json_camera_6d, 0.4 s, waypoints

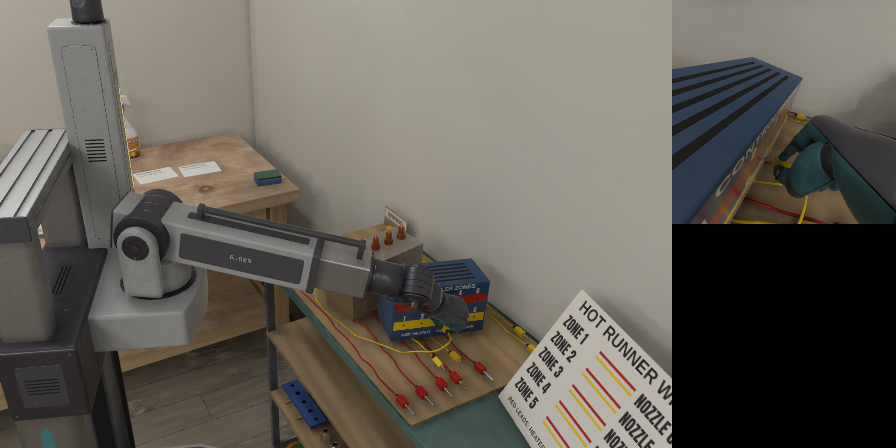R 251 238 1576, -10 67 74, 96 -12 24, 0, tips 15 43 121, 16 63 122, 7 33 70, -8 28 64, -17 31 57. Base. Camera 1884, 1 -88 -48
{"arm": {"position": [0.251, 0.238, 1.576], "rotation": [-0.244, -0.737, 0.631, 0.964, -0.115, 0.238], "gripper": 0.000, "thumb": [0.015, 0.043, 0.121], "index": [0.016, 0.063, 0.122], "middle": [0.007, 0.033, 0.070], "ring": [-0.008, 0.028, 0.064], "little": [-0.017, 0.031, 0.057]}, "base": [0.000, 0.000, 0.000]}

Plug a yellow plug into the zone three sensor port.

{"arm": {"position": [0.253, 0.241, 1.577], "rotation": [-0.245, -0.737, 0.630, 0.964, -0.116, 0.239], "gripper": 0.000, "thumb": [0.022, 0.078, 0.098], "index": [0.024, 0.022, 0.101], "middle": [0.007, 0.033, 0.070], "ring": [-0.008, 0.028, 0.063], "little": [-0.016, 0.031, 0.058]}, "base": [0.000, 0.000, 0.000]}
